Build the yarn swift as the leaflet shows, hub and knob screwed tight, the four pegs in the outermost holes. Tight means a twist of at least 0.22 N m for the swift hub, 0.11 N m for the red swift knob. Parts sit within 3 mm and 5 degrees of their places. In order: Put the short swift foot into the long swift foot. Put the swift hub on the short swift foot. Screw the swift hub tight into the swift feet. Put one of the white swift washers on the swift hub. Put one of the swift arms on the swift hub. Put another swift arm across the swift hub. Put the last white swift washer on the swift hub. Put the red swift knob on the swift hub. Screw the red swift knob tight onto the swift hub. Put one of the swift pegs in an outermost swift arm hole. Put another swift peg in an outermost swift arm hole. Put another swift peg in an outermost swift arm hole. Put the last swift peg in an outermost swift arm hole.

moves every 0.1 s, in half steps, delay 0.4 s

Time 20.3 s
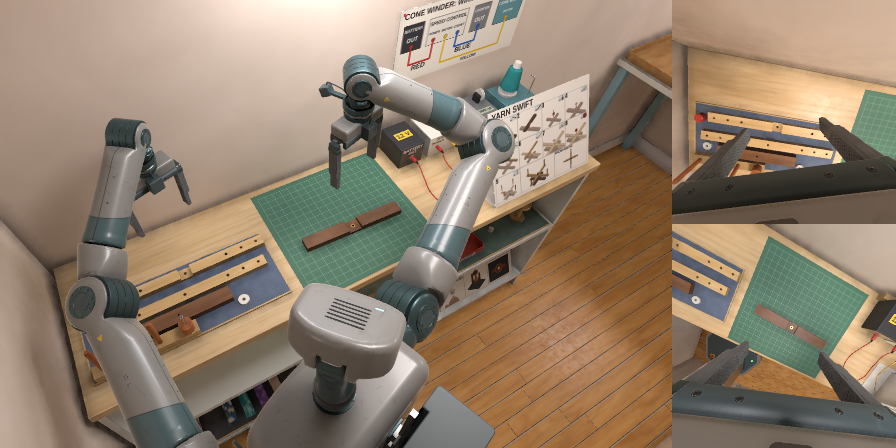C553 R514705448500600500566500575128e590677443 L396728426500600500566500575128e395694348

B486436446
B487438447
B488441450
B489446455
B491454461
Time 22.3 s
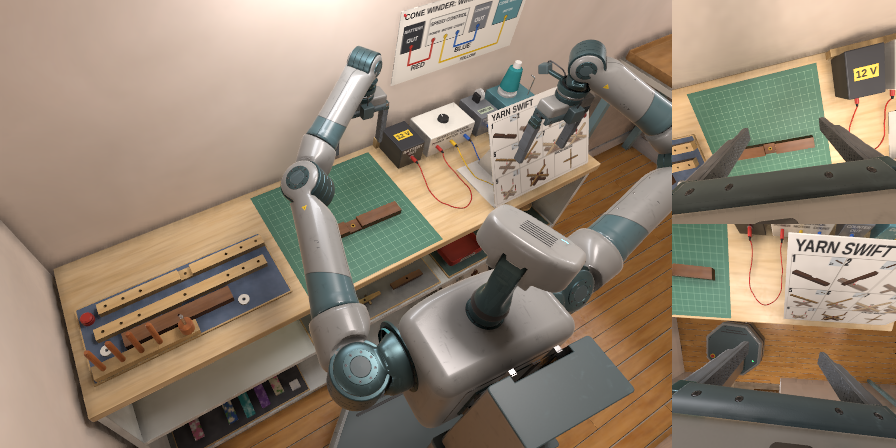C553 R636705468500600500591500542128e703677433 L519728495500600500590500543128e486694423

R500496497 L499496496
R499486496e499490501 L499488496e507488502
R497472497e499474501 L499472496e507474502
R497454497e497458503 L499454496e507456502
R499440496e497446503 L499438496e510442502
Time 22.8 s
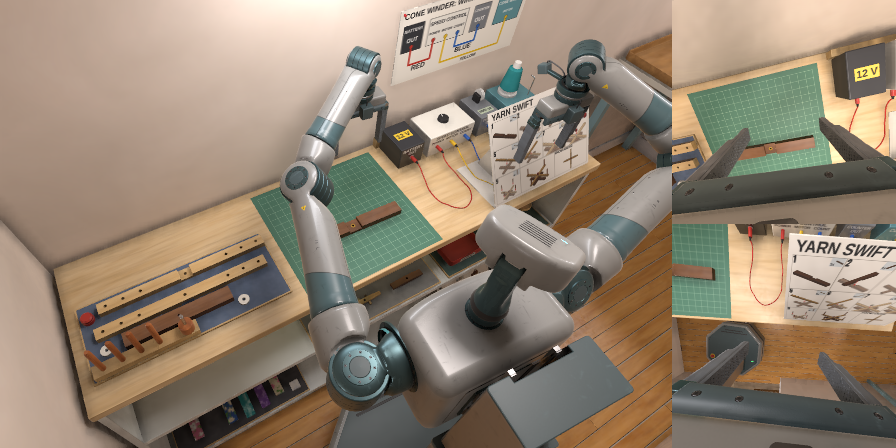C553 R636705468500600500590500543128e703677434 L519728494500600500590500543128e486694423

R499432496e496442504 L499434496e510436502
R499436496e497442503 L499436496e510438502
R499440496e497444503 L499442496e507444502
R500444497e499446501 L499446496e507446502
R500448497e499450501 L500450497e507448502
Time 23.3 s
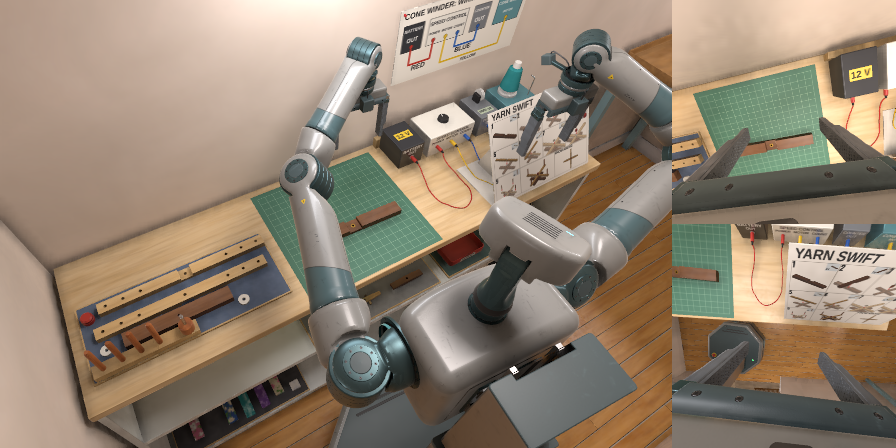C553 R636698468500600500590500543128e702671434 L518720494500600500590500543128e486688423

R500448497e499452501 L499450496e507450502
R499452496e500454503 L499452496e507452502
R497448497e498450504 L499446496e507448502
R497446497e500446503 L499446496e507446502
R497444497e499446501 L499444496e507444502
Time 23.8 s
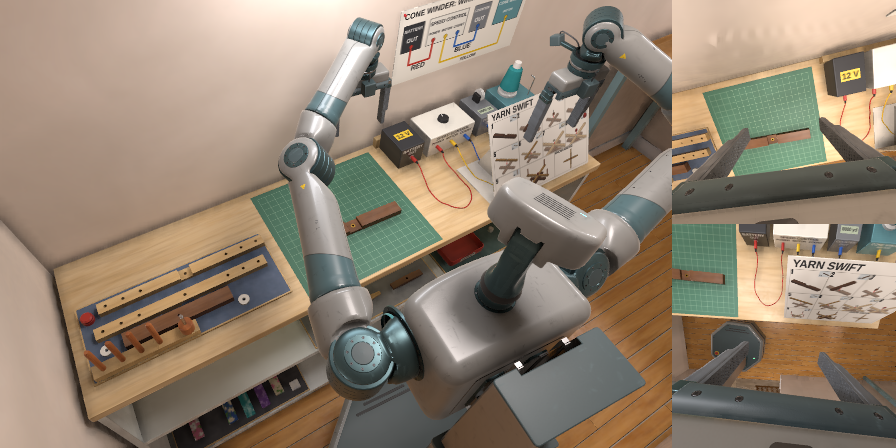C553 R636686468500600500590500543128e702660434 L519709494500600500590500543128e487676423

R499452496e500452500 L499452496e507452502
R499464496e501462501 L499464496e504462502
Re501476501
hold
hold
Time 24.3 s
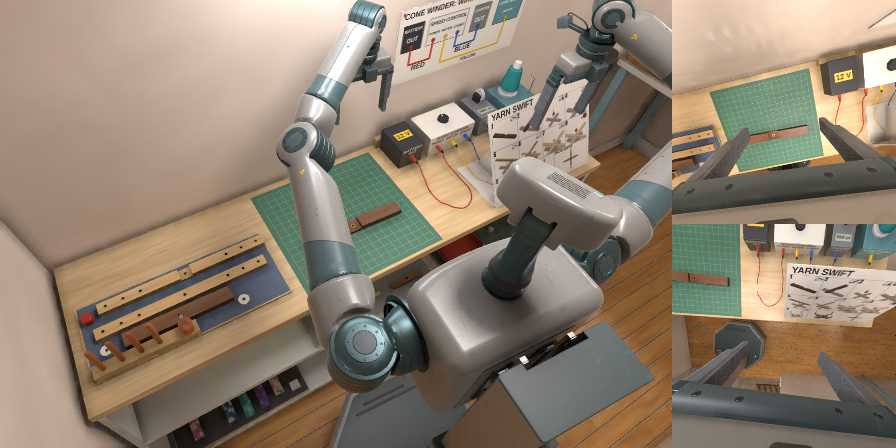C553 R636676468500600500590500543128e702649434 L518698494500600500590500543128e486666423

hold
hold
hold
E510503
E532509
E562518
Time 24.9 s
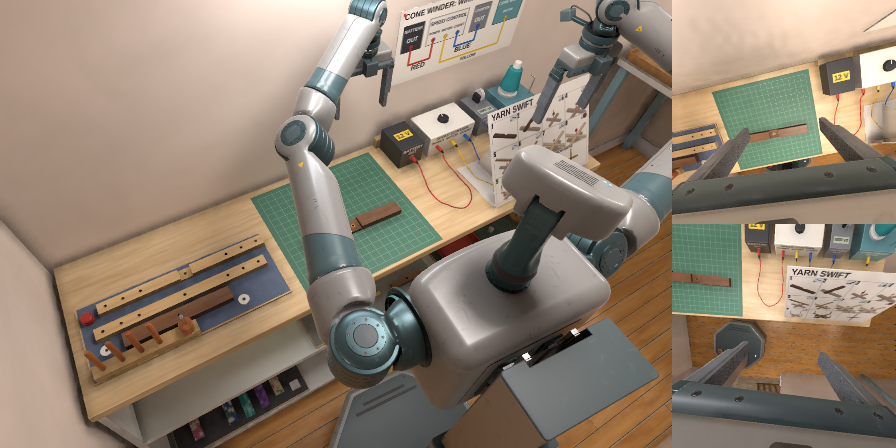C553 R636673468500600500590500543128e703644433 L518695494500600500590500543128e486661423

E595527
E623534
E646540
E660544
L499498496 E666546
E663545
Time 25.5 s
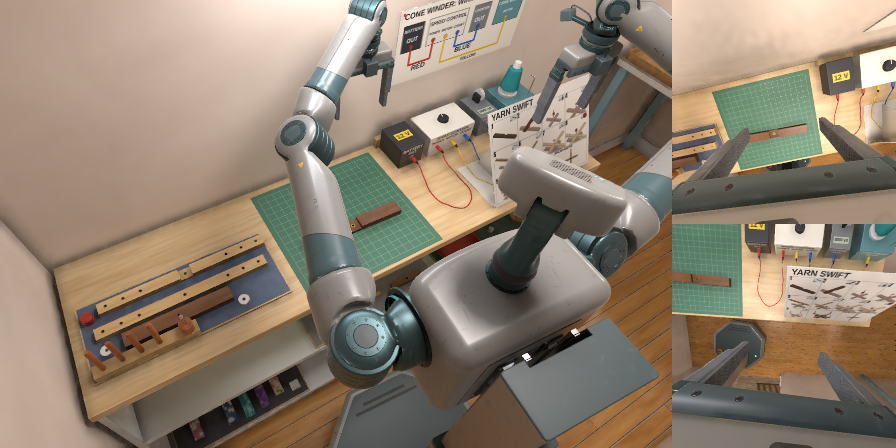C553 R636673468500600500590500543128e703644433 L518695494500600500590500543128e486661423

E651542
E630536
E602528
E568519
hold
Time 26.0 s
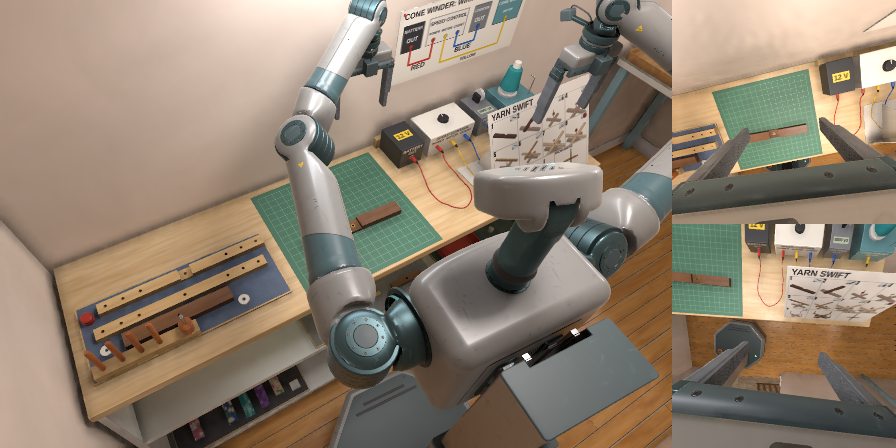C553 R636673468500600500590500543128e703644433 L518695494500600500590500543128e486661423

hold
hold
hold
hold
hold
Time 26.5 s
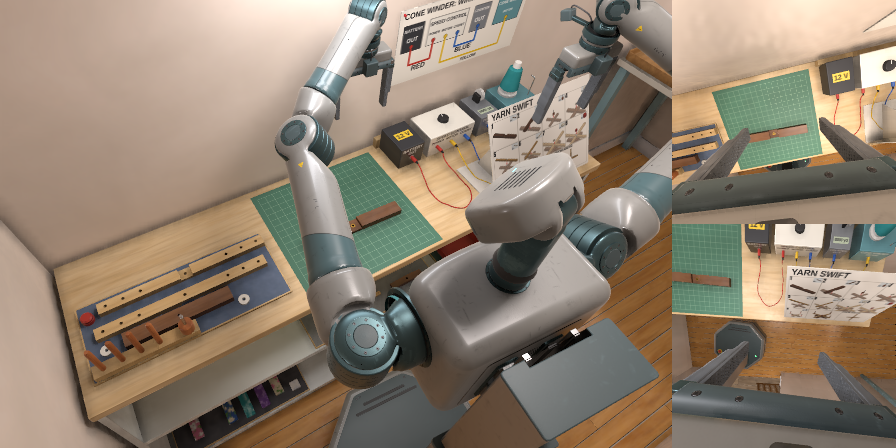C553 R636673468500600500590500543128e703644433 L518695494500600500590500543128e486661423

hold
L494500491500502500500
L487504484500504500500
L473512470500510500500e455510489
L461520457500516500500e429512480
L444528440500522500500e400510464
L434536428500528500500e381500449
L424544415499532499500e369488436
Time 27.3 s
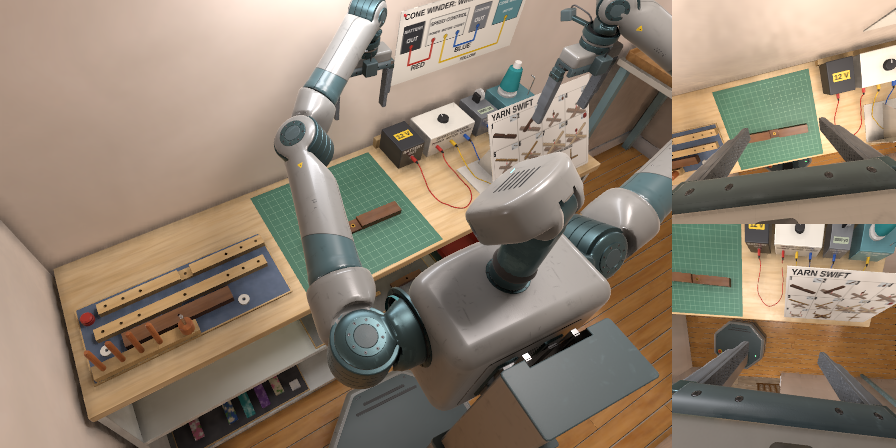C553 R636673468500600500590500543128e703644433 L518695494500600500591500542128e485662423

L418548406499534499500e367478426
L415550404499536499500e372468416
L414552402499536499500e381476412
L415550401497536497500e393498415
L414550399497536497460e398520412
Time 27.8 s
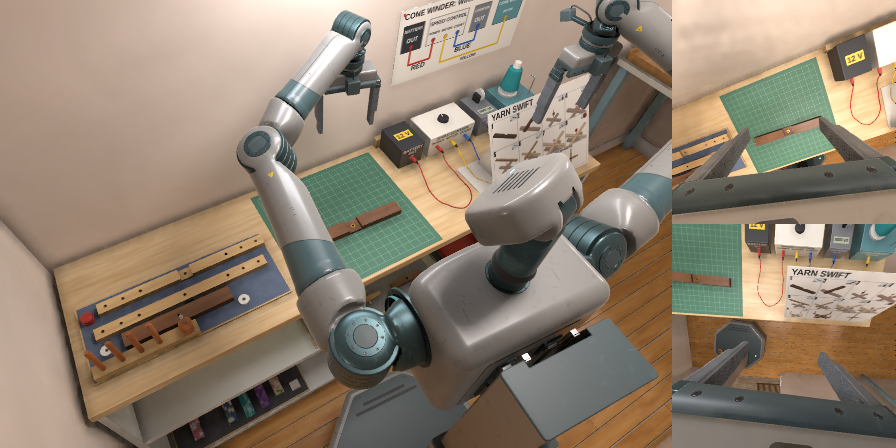C553 R636673468500600500590500543128e703645434 L507702483499600501596501527128e464663415

L414548399497538497460
L411548402499538499460
L411546405499536501460
L411550405499536501500
L413552404499536501500
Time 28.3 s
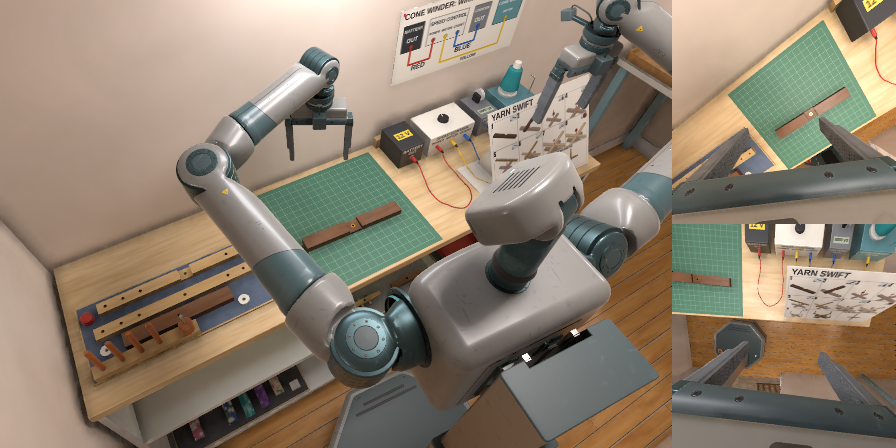C553 R636673468500600500590500543128e703644433 L490712464500600501600500502116e439660397

L413552401499538499500
L411550402499536499500e438530387
L413550404499536499500
L414550408499536501500
L417550408499538501500
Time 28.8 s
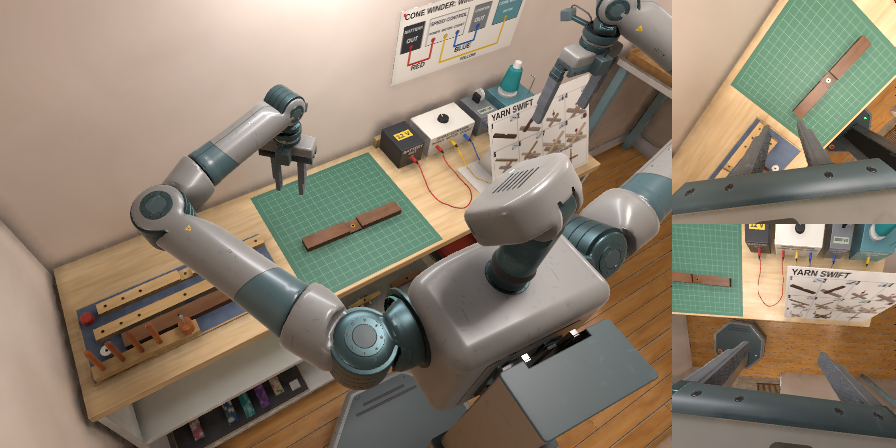C553 R636673468500600500590500543128e703644433 L472723445500600501597501476048e422668377

L417550408499538501500
L415550406500536500500
L413550406500536500500
L413552404500536500500
L413550406500536500500
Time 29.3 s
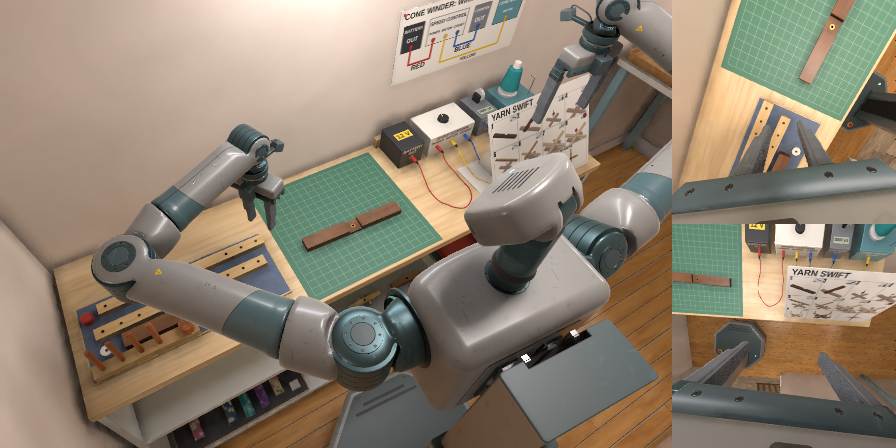C553 R636673468500600500590500543128e703644433 L455733426500600500587500451048e410674353

L415550406500536500500
L418546412500536500500
L424544415499534501500
L434536425499528501500
L445528436499524501500
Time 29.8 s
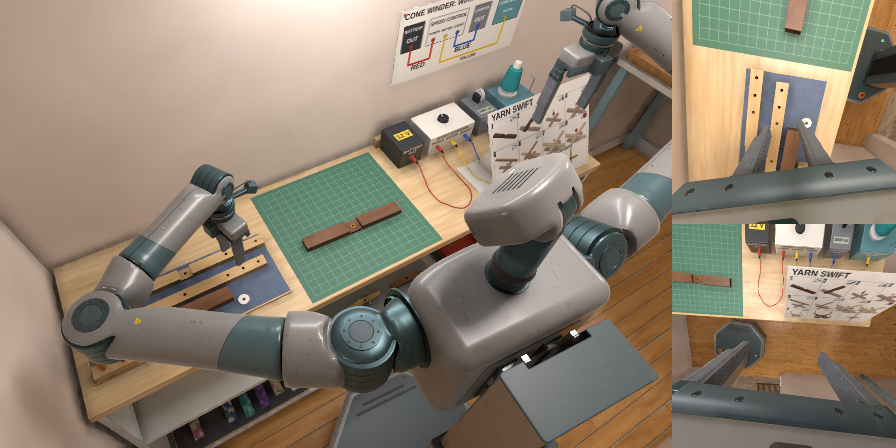C553 R636673468500600500590500543128e703644433 L437744407500600500572500430048e406679328

L461520455500516500500
L475512469501512501500
L486506483
L494502491
hold
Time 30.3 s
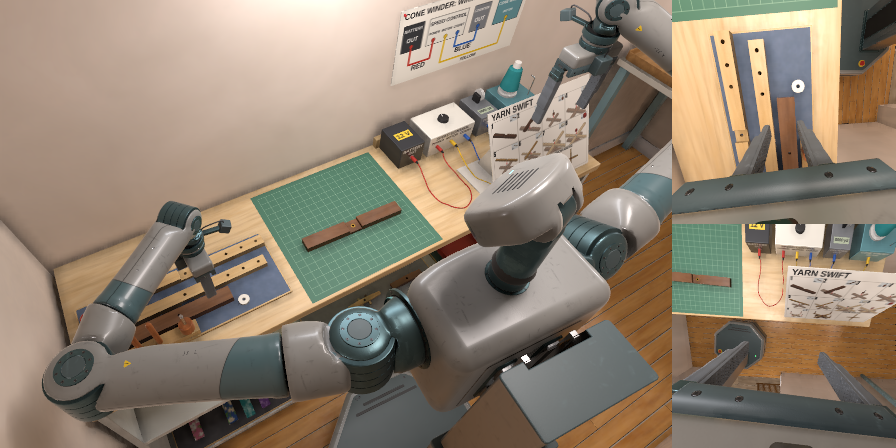C553 R635672468500600500590500543128e703644433 L422753391500600500554500416048e406680307

hold
hold
hold
L503498497
L503496497
hold
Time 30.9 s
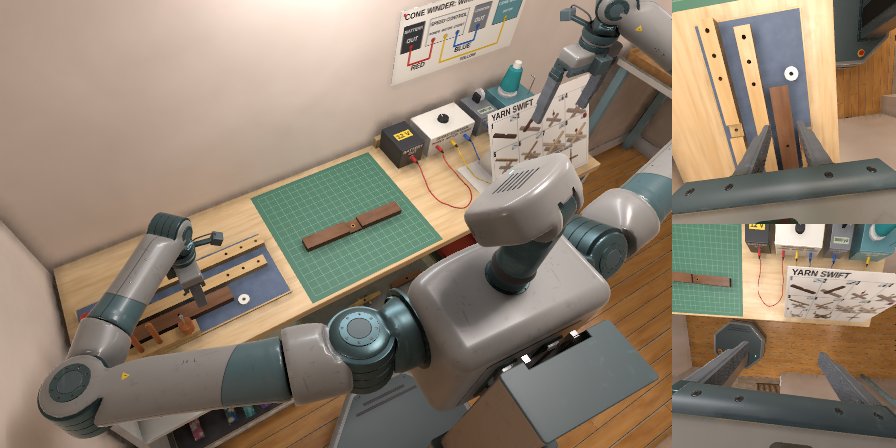C553 R635673468500600500590500543128e703644434 L418755387500600500550500413048e407680303

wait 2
L500504497500500500496
L499512496
L494528494
L492540494e500506503
L490550493e500506503
L490550493500500500500
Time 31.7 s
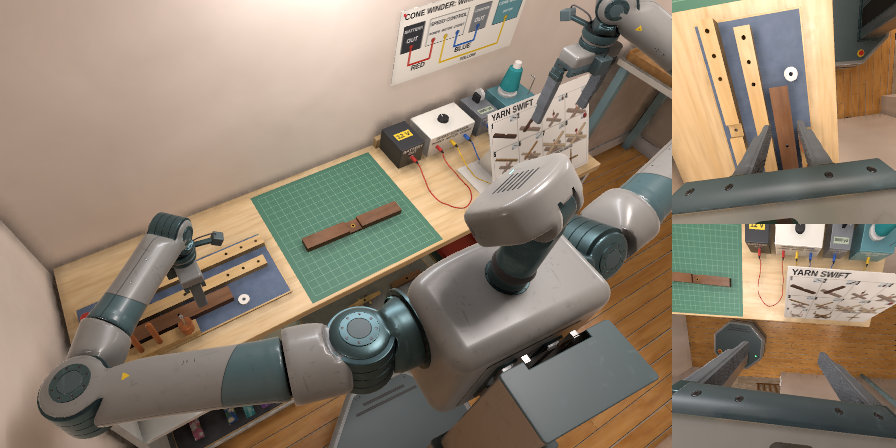C553 R636673468500600500590500543128e703644434 L419755387500600500550500413048e407680302

L493540493
L496528496
L499516496500500500500
hold
hold
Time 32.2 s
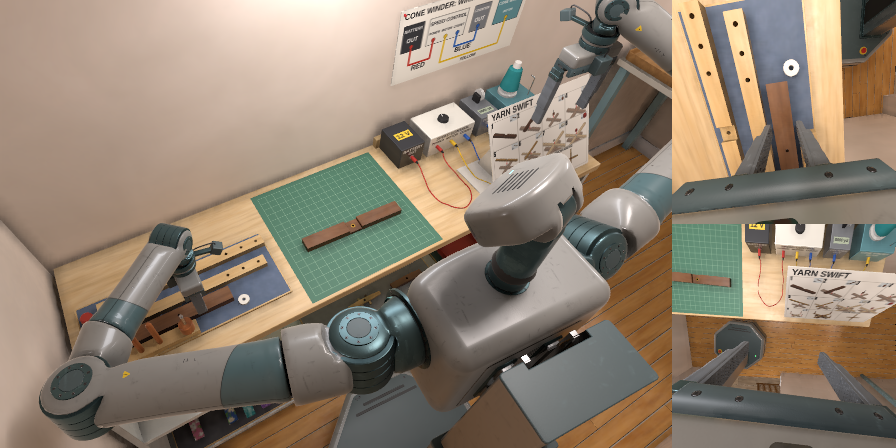C553 R635673468500600500590500543128e703644434 L417764386500600500550500413044e407681302

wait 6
L500502500
L500508500
L500514500
L500520500
L500518500
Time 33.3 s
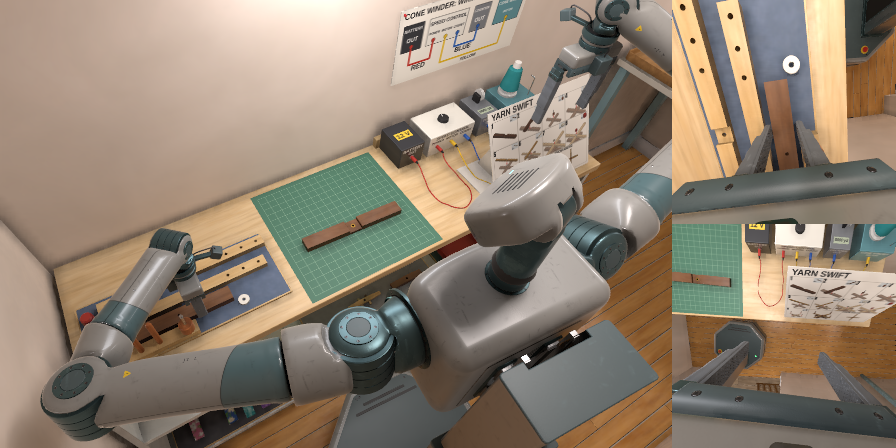C553 R635673468500600500590500543128e703644434 L416767385500600500550500413044e407682302

L501516499
hold
L501504499
hold
L500500500500500500460
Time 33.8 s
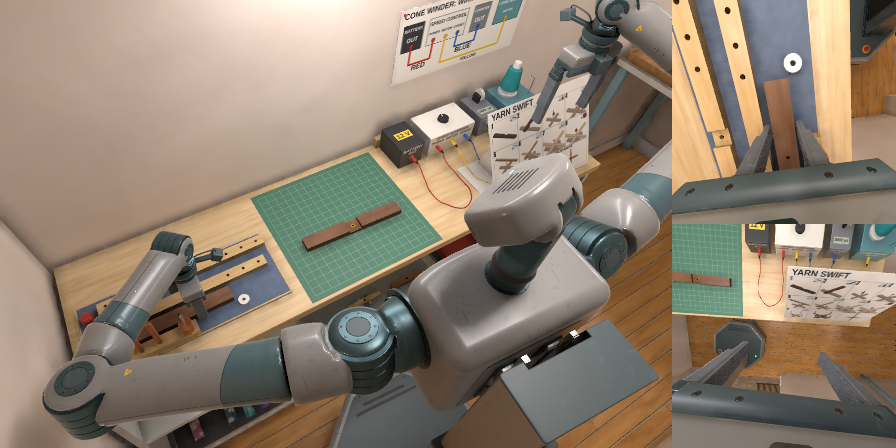C553 R635673468500600500590500543128e703644434 L416770386500600500550500413044e407683303

L501498499500500500460
L501498499500500500490
L501498499501500501490
L501498499500500500490
hold
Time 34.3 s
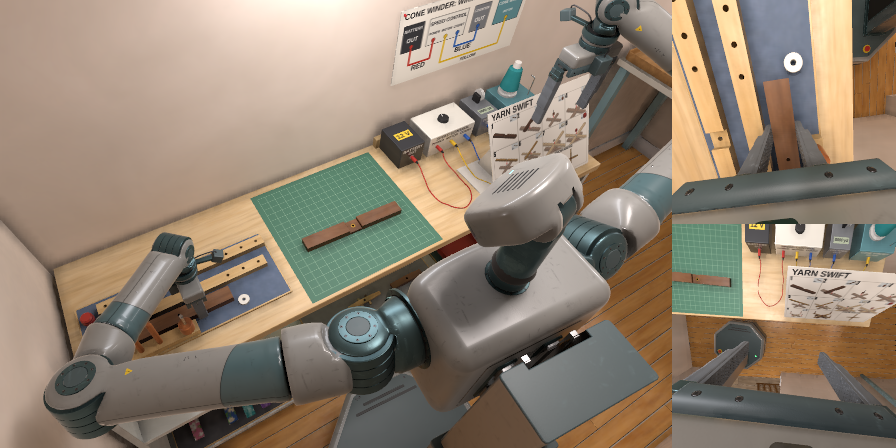C553 R636673468500600500590500543128e703644434 L416771386500600500550500413039e407683304

L501498499500500500500
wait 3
L500490497
L500480497
L499462499
L503446503
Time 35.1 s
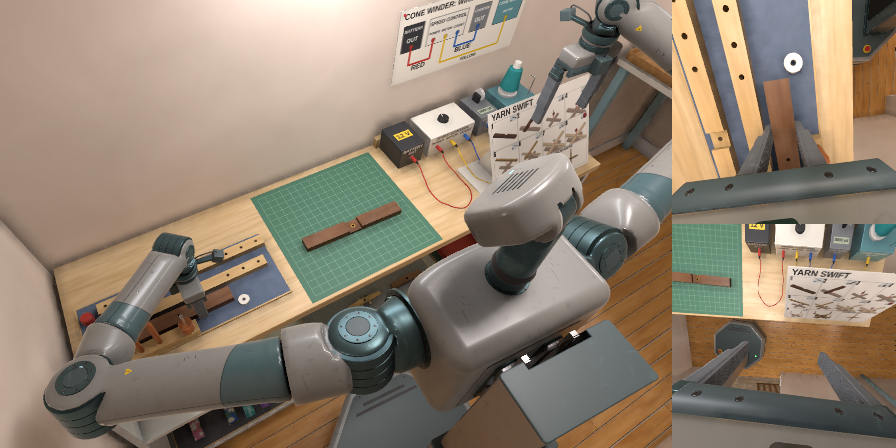C553 R635673468500600500590500543128e703644434 L416771386500600500550500413039e407683304

L523440520
L547444541500498500500
L573458562500496500500e491500576
L592474575499494501500e493506603
L602482582500494500500e495508612
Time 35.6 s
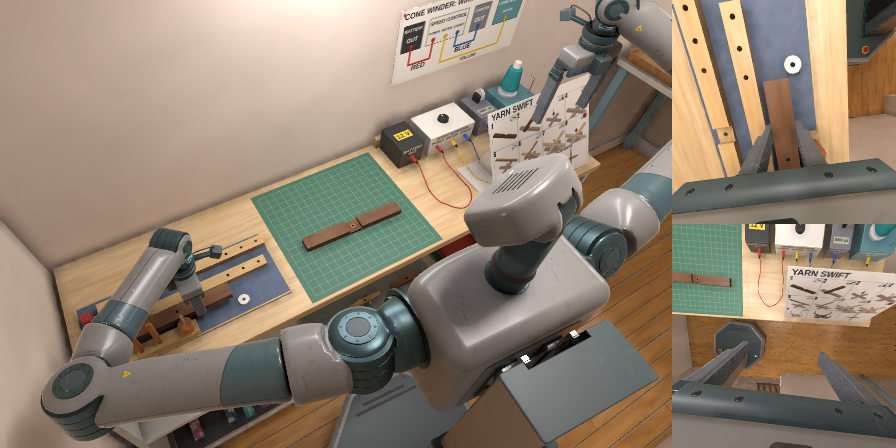C553 R635672468500600500590500543128e703644434 L416765386500600500550500413039e407682303

L604484582500494500500
L604484582500490500500
L602486582500486500500
L602490582500476500500
L600494581500466500500
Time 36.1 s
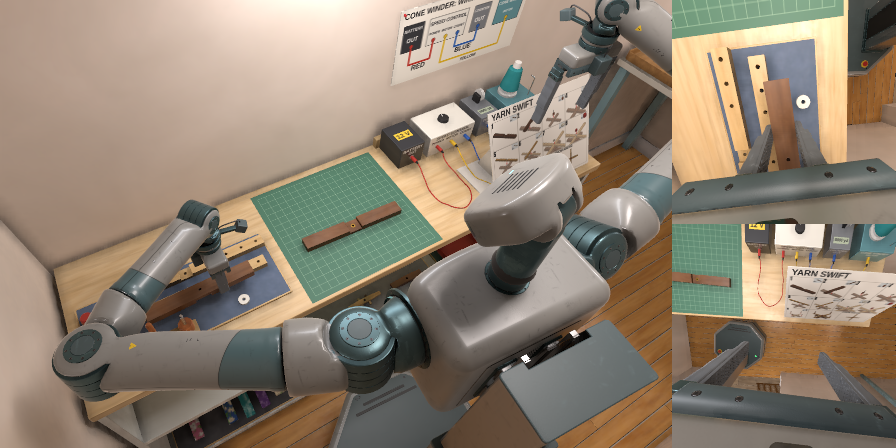C553 R635673468500600500590500543128e703644434 L432758400500600500553500415039e405682317

L592496572501458499500e528510613
L582498565501454499500
L575496558501452499500
L571496557500450500500
L568496557500450500500
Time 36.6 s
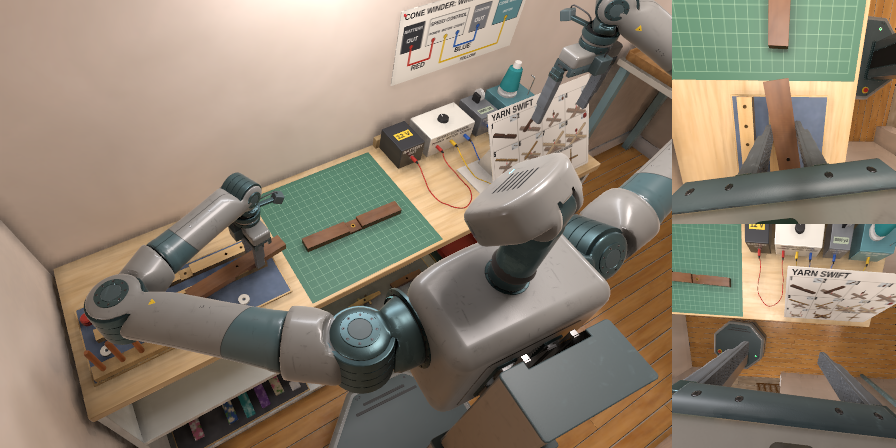C553 R636673468500600500590500543128e703644433 L453757417500600500565500424039e408685342

L566498555500450500500
L566500555501452501500
L568498554501452501500
L566498553501452501500
L566498553500450500500e548504577
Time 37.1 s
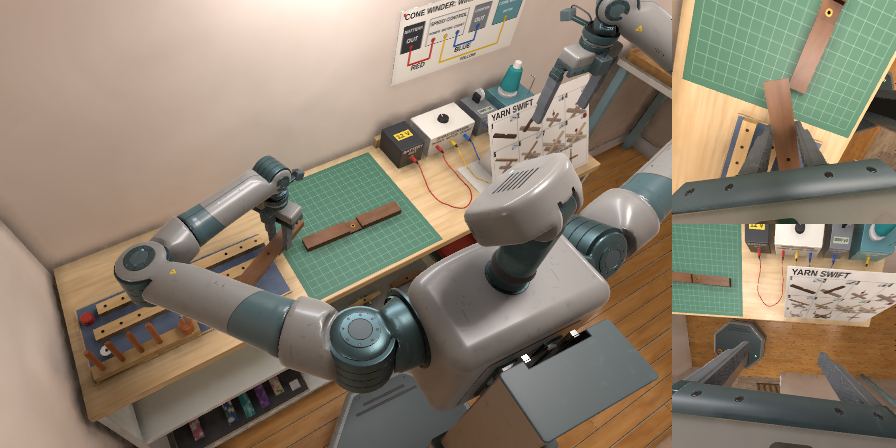C553 R636673468500600500590500543128e703644433 L468756430500600500587499451039e414687361

L565500551500450500500
L566500553501450499500
L565498554501450499500
L565498554501450499500
L566500555500452500500
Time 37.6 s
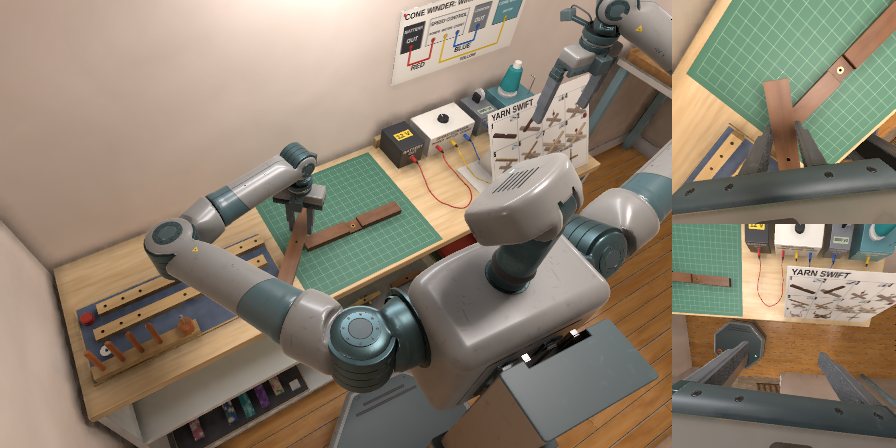C553 R636673468500600500590500543128e703644433 L481757441500600500599500484039e423690377

L568504557500452500500
L573516560500454500500
L575524561500458500500
L568530557501468501500
L556530548503478500500e562516545
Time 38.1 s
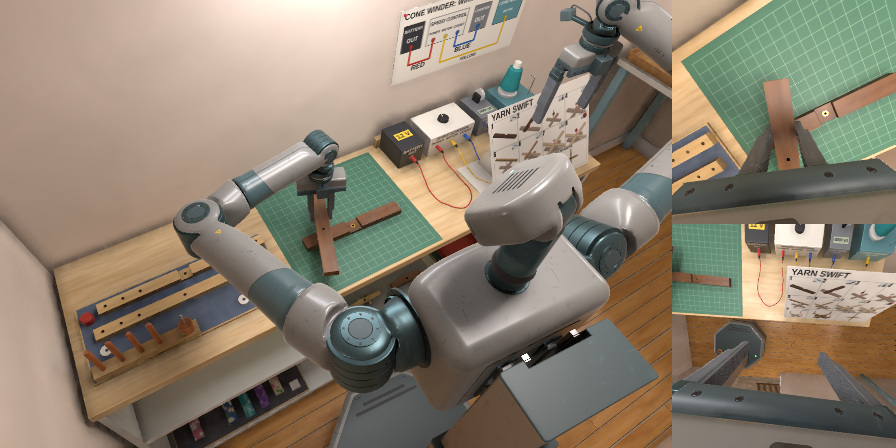C553 R636673468500600500590500543128e703644433 L495757453500600500598500520039e434691391

L539524534503486500500
L525516520501490499500
L514508509
hold
hold
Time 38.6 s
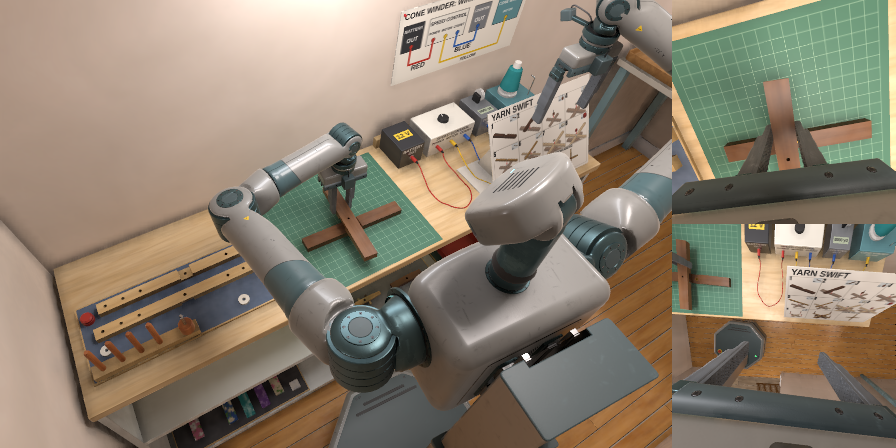C553 R636673468500600500590500543128e703644433 L509763465500600500590501544039e448695403

hold
hold
hold
hold
L497496497
hold
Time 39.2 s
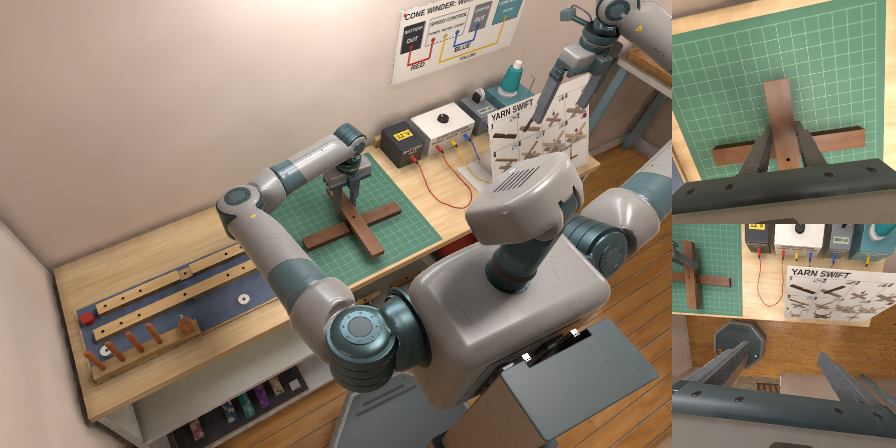C553 R636673468500600500590500543128e703644433 L511765467500600500588500547039e452696406

hold
L497502497
L499508499
L499512499
L501514499
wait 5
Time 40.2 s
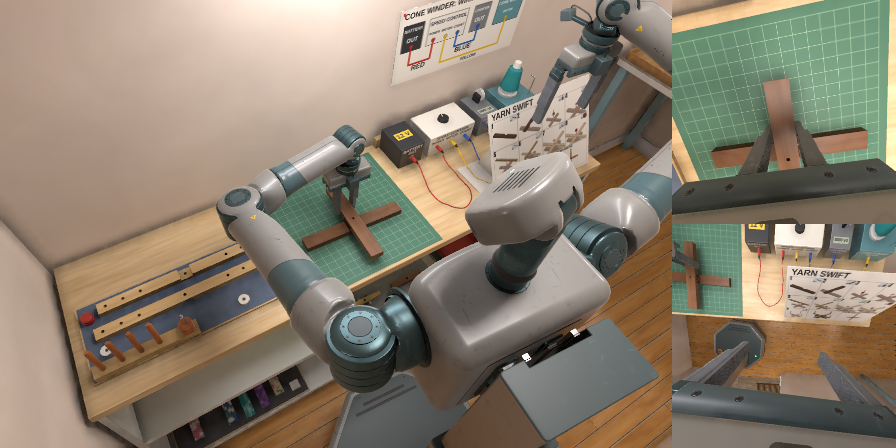C553 R636673468500600500590500543128e703644433 L511766467500600500589500547039e452697406

L499502499
L499506499
L499510499
L499510496
L499510496
L499512496
L500512497
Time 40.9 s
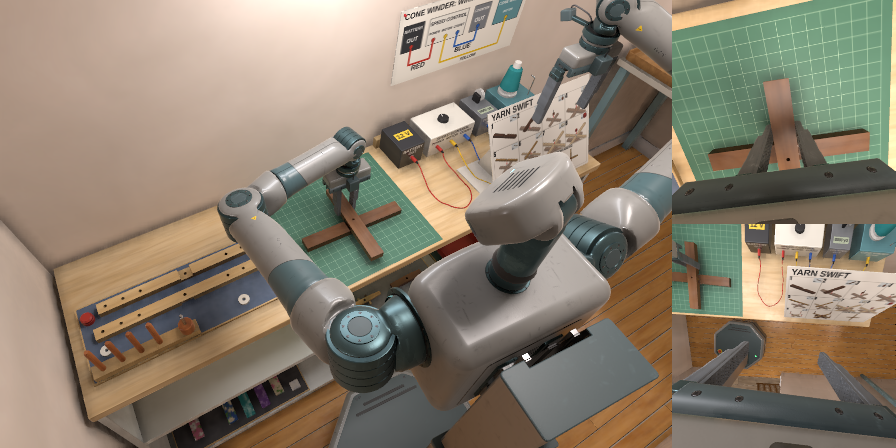C553 R636673468500600500590500543128e703644433 L511768467500600500588500547039e452698406

L500512497
L500512497
L499514496
L499512496
L499510496
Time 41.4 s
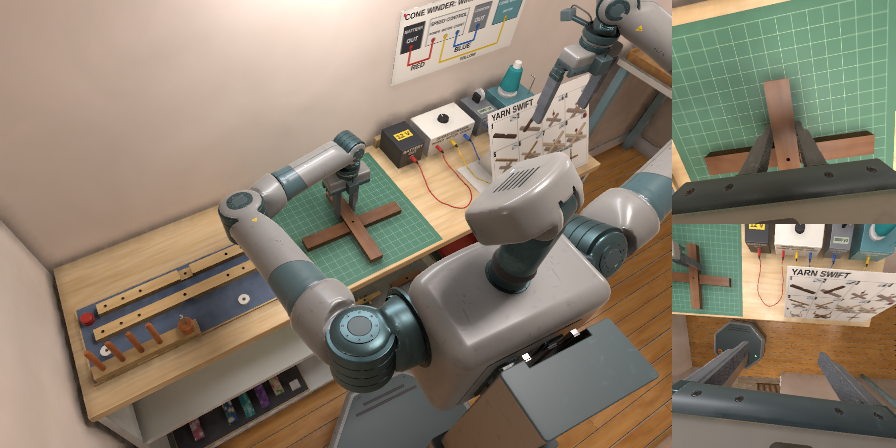C553 R636673468500600500590500543128e703644433 L511771467500600500588500547039e452700405

hold
hold
hold
hold
hold
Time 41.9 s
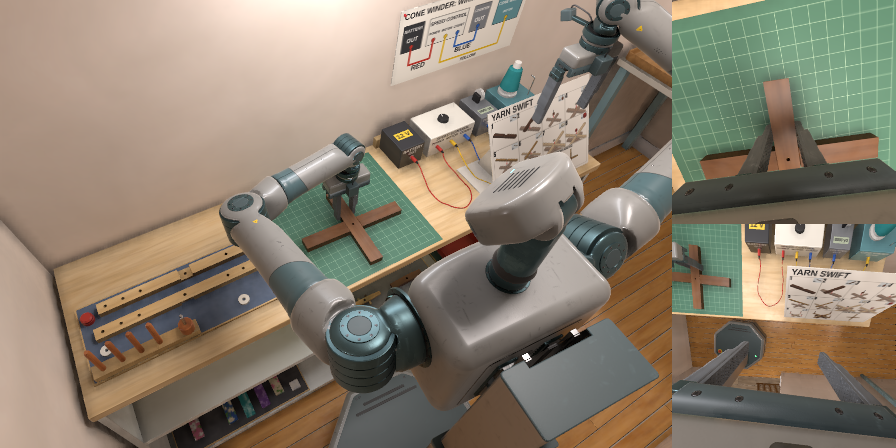C553 R636673468500600500590500543128e703644433 L511773467500600500588500547039e453701405

L500506497499500501514
L500506497499500501513
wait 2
L499496499
L499492499
L499482499
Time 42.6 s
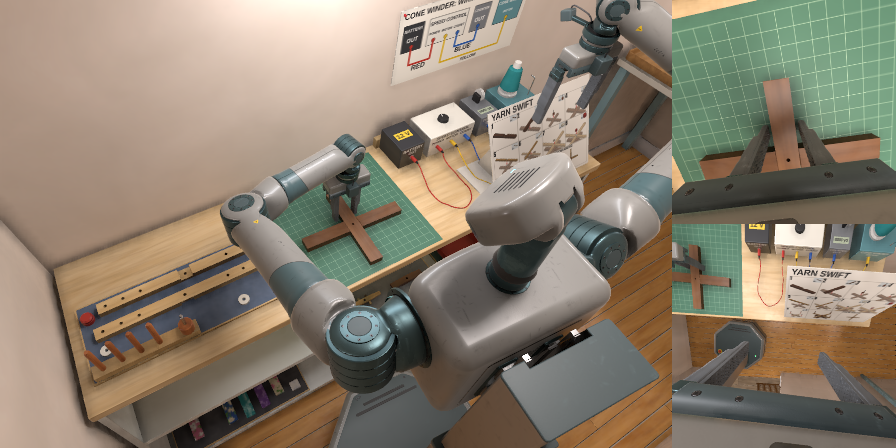C553 R636673468500600500590500543128e703644433 L511774467500600500588500547052e453702405

L500470497
L499462496501500499500
L499458496
L499462496
L500468497
L499478499
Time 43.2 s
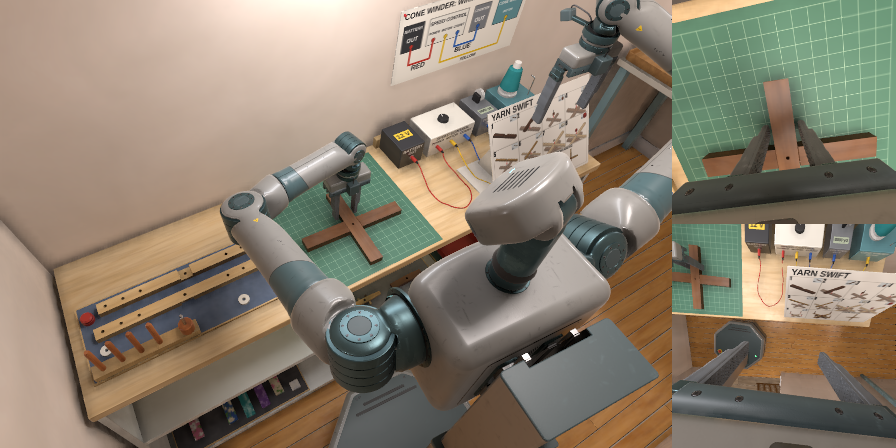C553 R636673468500600500590500543128e703644433 L511771467500600500588501547052e453701405

hold
hold
hold
hold
L496494493
